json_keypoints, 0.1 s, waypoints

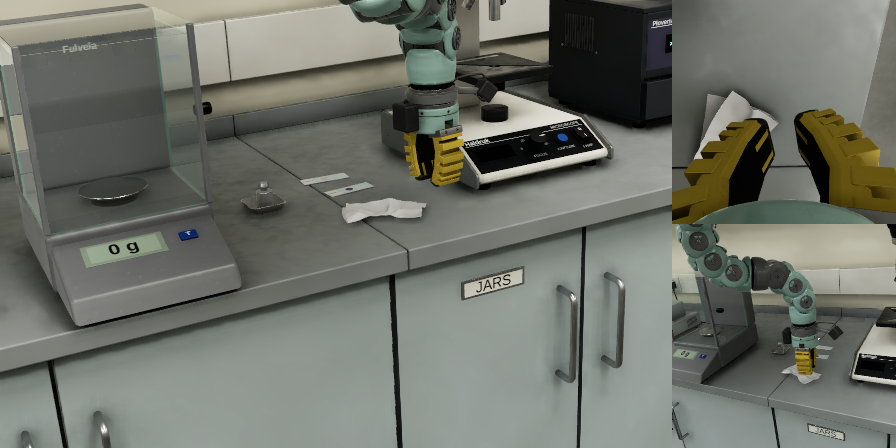R 292 -99 66, -1 0 -100, -99 -15 1, 18. Camera -857 555 496, 86 -37 -35, -42 -91 -6
{"arm": {"points": [293.0, -98.8, 186.2, 310.3, -95.7, 66.0, 273.1, -101.4, 66.4]}}

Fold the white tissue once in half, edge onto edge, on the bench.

{"arm": {"points": [321.9, -96.1, 171.3, 337.1, -92.2, 51.2, 303.9, -97.3, 51.5]}}
